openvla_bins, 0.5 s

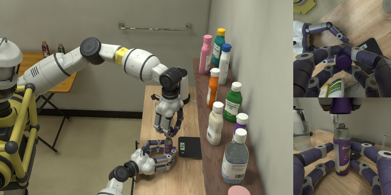R 116 294 1928, 76 -30 58, 65 45 -61, 44, tips 29 -35 235, 29 35 235, -29 36 235, -29 -35 235. L 117 179 1846, 0 81 59, 62 -47 63, 3, tips 30 15 232, 29 -13 231, -29 -8 231, -29 12 232. Camera 1439, 0 -81 -59

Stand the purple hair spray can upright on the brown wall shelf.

128 128 128 128 128 128 32 128 145 123 128 108 121 128 107 121 128 147 120 128 129 128 129 129 127 0 128 128 128 128 128 128 128 128 128 128 128 128
